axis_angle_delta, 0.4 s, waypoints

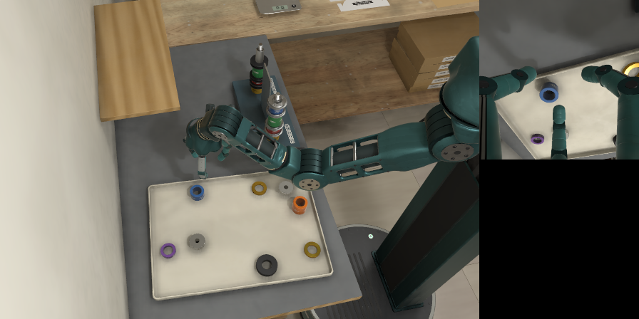R 589 -209 93, -1 -2 -100, -67 75 -1, 64, tips 0 -41 152, 35 20 152, -35 20 152. Base. Camera 645 484 1124, -12 -55 -83, -98 19 2

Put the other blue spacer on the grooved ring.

position: 3.8 5.1 -2.7; rotation: 0.12 -0.09 0.99 8.1; gripper: 6.5; thumb: 0.0 0.1 0.0; index: -0.1 -0.1 0.0; middle: 0.1 0.0 0.0
base: 0.0 0.0 0.0
